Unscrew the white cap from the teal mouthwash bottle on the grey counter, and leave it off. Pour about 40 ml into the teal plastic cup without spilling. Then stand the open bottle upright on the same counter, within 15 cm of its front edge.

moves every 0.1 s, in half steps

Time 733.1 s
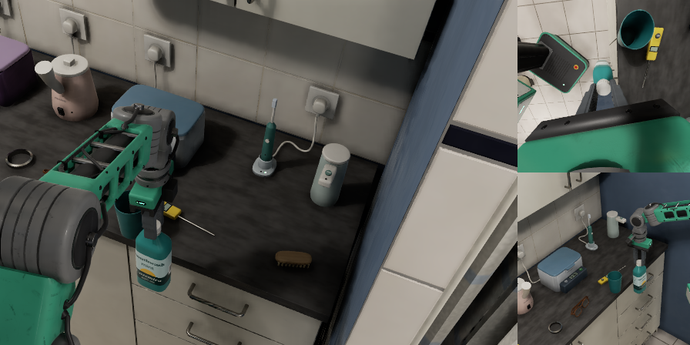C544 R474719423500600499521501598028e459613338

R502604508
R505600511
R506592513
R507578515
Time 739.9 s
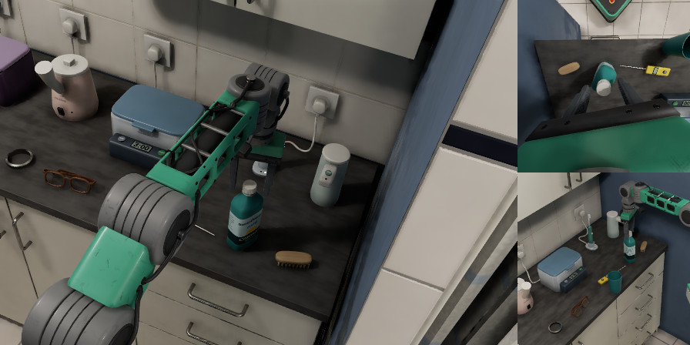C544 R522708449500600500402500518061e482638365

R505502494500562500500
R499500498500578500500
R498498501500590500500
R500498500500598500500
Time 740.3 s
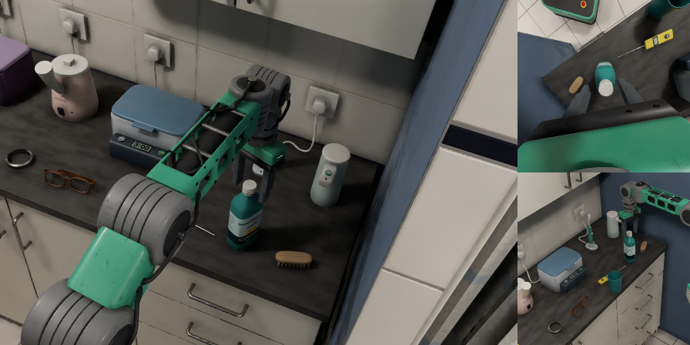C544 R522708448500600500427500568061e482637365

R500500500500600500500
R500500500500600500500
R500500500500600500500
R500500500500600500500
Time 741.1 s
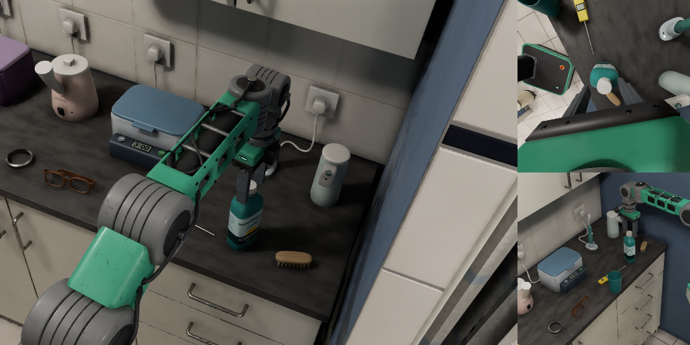C544 R522709448500600500556500583061e482638365

R500500500500572500500
R500500500500542500500
hold
hold
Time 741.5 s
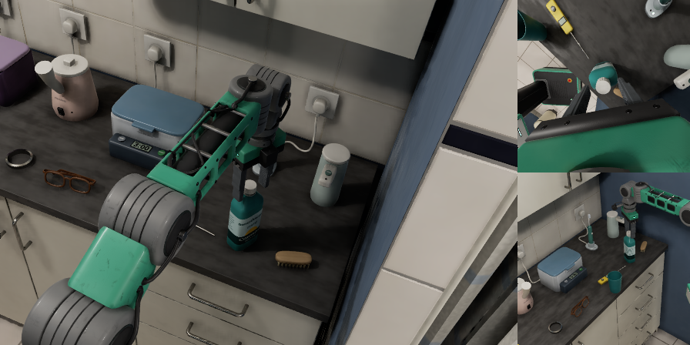C544 R522709448500600500575500566061e482638365

hold
R497498503500500500482
R495498504500500500460
R497498503500500500460
R498500501500500500460
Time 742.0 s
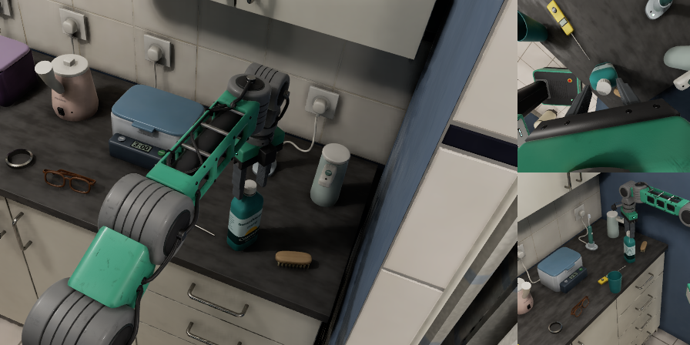C544 R521708449500600500575500566055e482638365

R500500500502500499460
R500500500500500500460
R502500499500500500467
hold
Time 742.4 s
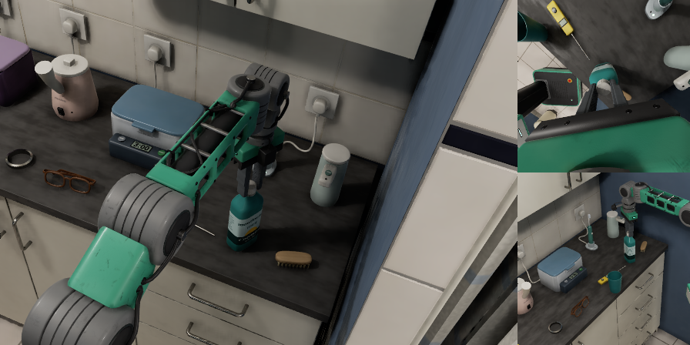C544 R521708449500600500575500566028e482638365

R500500500
R500500500500498500500
R500506500500490500500
R500514500500478500500
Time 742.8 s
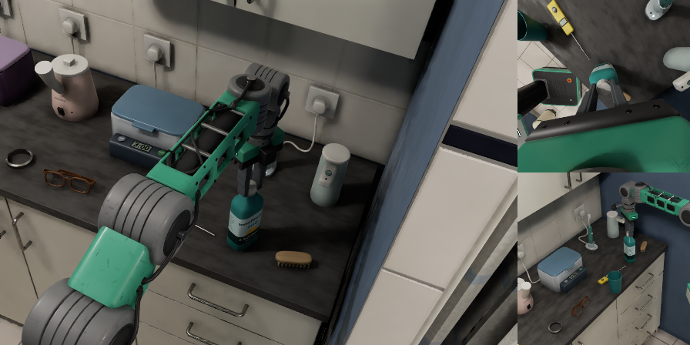C544 R522708449500600500573500568028e482638365

R499514498500454500500
R499516498500430500500
R500516500500408500500
R500516500498394501500
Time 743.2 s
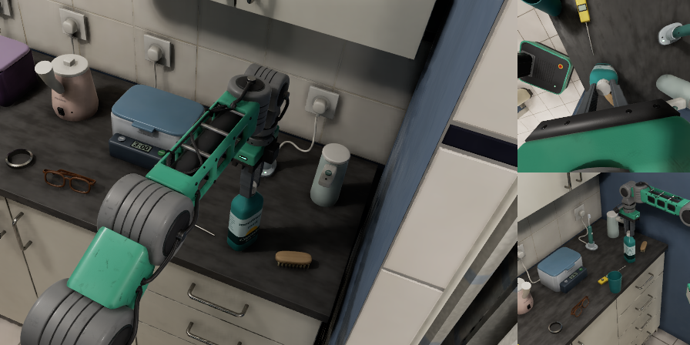C544 R522708449500600501537499593028e482638365

R500516500498388501500
R499516498500386500500
R499516498500386500500
R499516498500386500500
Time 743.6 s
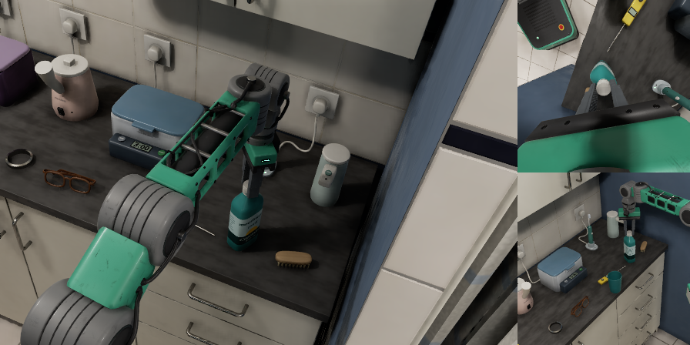C544 R522708449500600501468499595028e482638365

R500516500498388501500
R499518498498386501500
R499518498500384500500
R499518498500384500500
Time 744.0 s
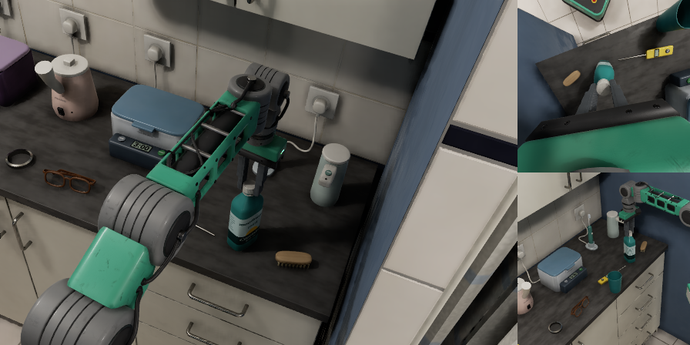C544 R522708449500600501406500534028e482638365

R499518498498386501500
R500518500497388499500
R499518498500386500500
R499518498500384500500
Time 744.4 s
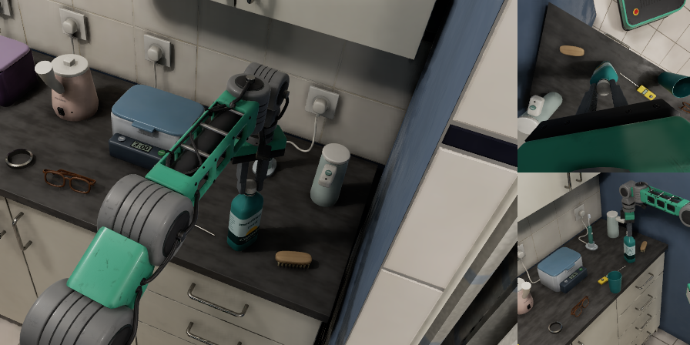C544 R521708449500600501410500456028e482638365

R499518498498386501500
R500520500497386499500
R500520500498388501500
R499520498500386500500
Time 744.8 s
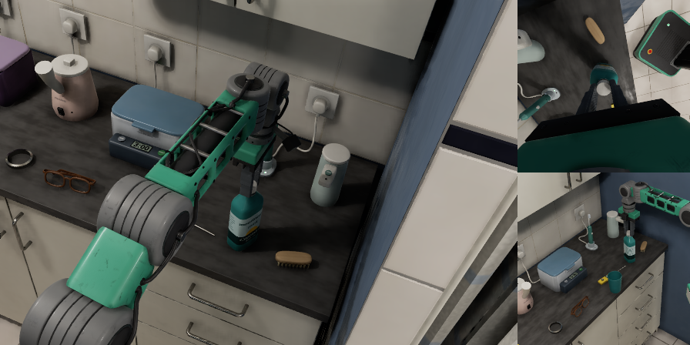C544 R521708449500600500469500405028e482639365

R499520498500386500500
R499520498498388501500
R500520500498400501500
R502518499498412501500
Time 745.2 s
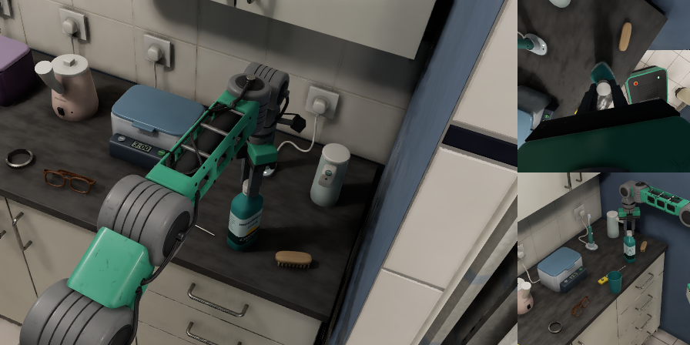C544 R521708449500600500544500410028e482638365

R501504497500434500500
R499488498500456500500
R499468498500476500500
R500452500
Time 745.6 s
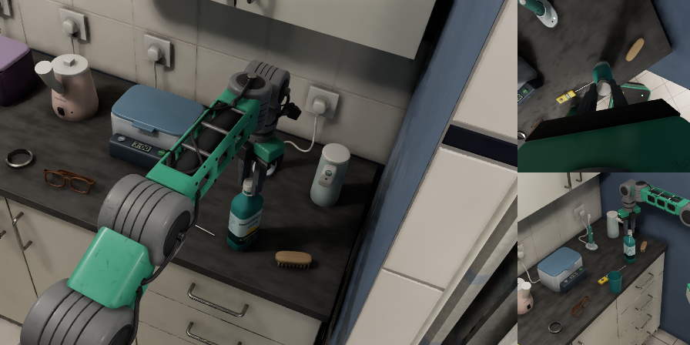C544 R521705449500600500572500431028e482638365

R500466500
hold
hold
R472500519500494500500
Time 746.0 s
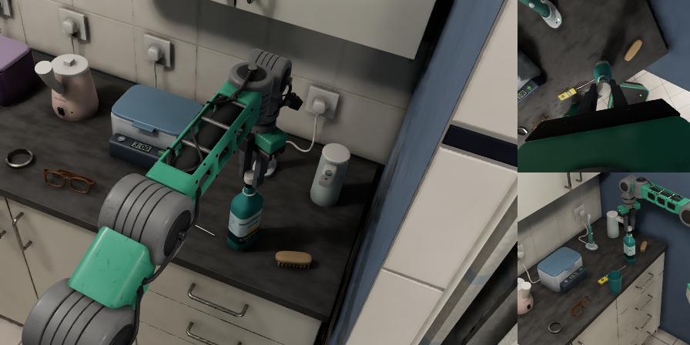C544 R521701449500600500573500431028e482638365

R445498540500488500500
R424498559500484500500e473538542
R418506565500482500500
R424530557500482500500
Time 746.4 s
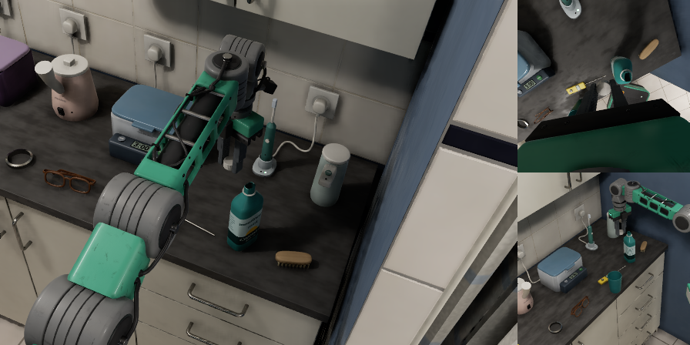C544 R510700458500600500578500438028e478645373

R435560547500486500500
R461586531501492502500
R483604514
R498614501
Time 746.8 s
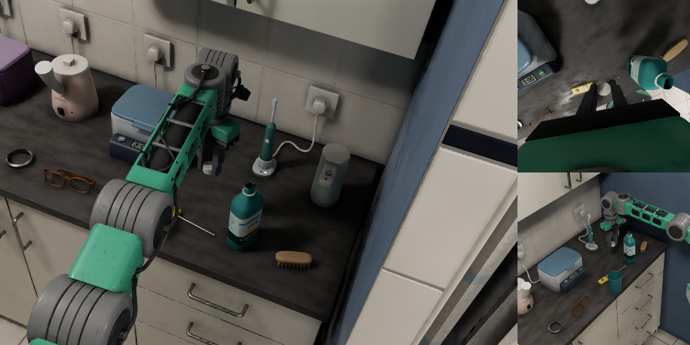C544 R499717466500600499583500445028e474653377

R502612499502500499500
R502610499
R503604501
R502594499
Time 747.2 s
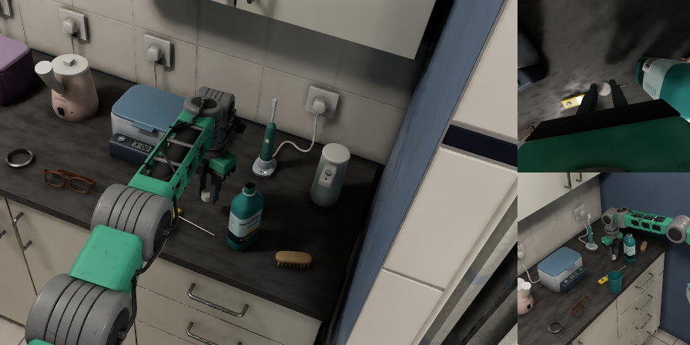C544 R499739466500600499583500445028e474657378

R502580499
R500556500
R499540498502500499518
R500520500
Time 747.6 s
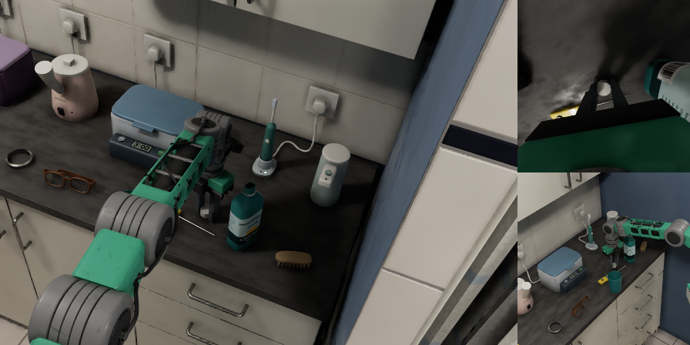C544 R499752466500600500583500445028e474662379

R500508500500500500500
hold
hold
hold
hold
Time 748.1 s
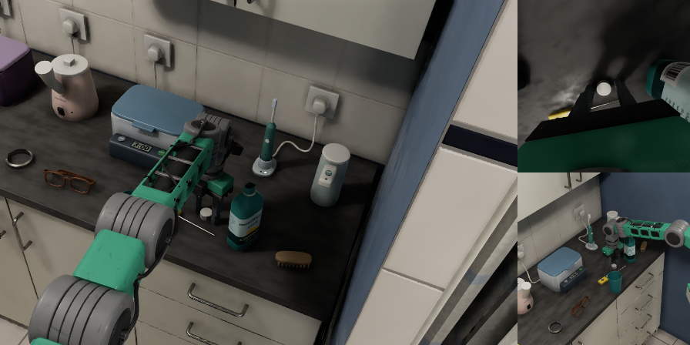C544 R499753466500600500583500445046e475663379

hold
R501468497502500499503
R501436496504500499508
R499418484513500496500
